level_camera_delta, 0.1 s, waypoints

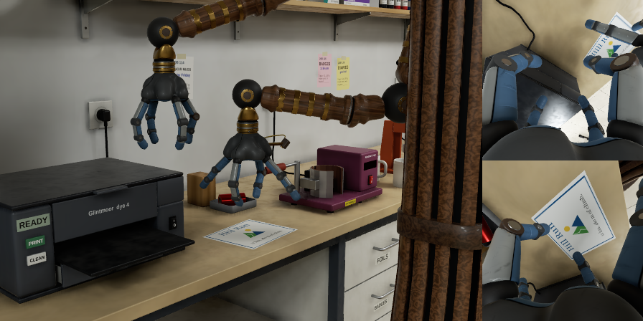R 16 400 1595, 0 100 0, -49 0 -87, 74, tips 0 -47 178, 146 0 157, 0 47 178, -146 0 158. L -202 237 1572, 0 100 0, 80 0 59, 113, tips 0 66 179, 66 0 179, 0 -66 179, -66 0 179. Camera 494, 0 18 98, 100 1 0

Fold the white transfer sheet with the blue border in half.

R503514483499508500501t500500500i500500500m500500500r500500500 L507505528500502501501t500500501i500500500m500500500r500500500
